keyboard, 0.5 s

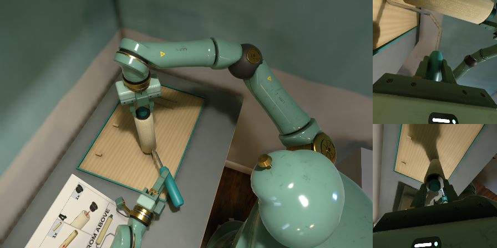R -103 624 440, 0 100 -1, 94 1 34, 42. L -29 761 285, 46 0 89, 0 -100 0, 31. Base. Camera 911, 4 84 53, 100 -5 0

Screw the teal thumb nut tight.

R> q33 L> x10
